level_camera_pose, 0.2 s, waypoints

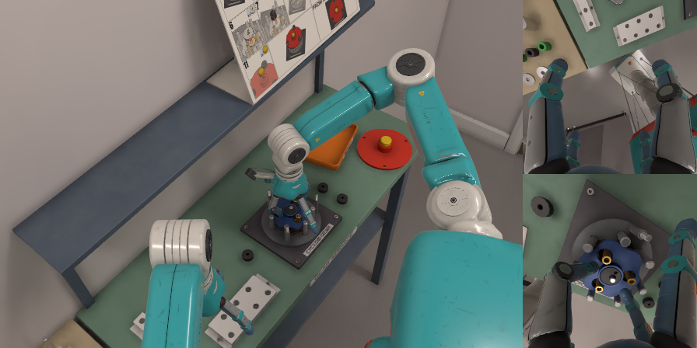R 15 1014 746, 1 100 0, 82 -1 57, 43, tips 0 -28 123, 93 0 111, 0 28 123, -96 0 108. L -131 778 358, 0 100 0, 27 0 96, 126, tips 0 73 123, 73 0 123, 0 -73 123, -73 0 123. Camera 1100, -4 77 64, 100 5 0
R504754437501600500582499557043t500500500i500500500m500500500r500500500 L467694340500600500527500596126t500500500i500500500m500500500r500500500

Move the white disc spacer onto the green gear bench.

R504756437501600500582500557043t500500499i502500498m500501500 L467694340500600500525500597126
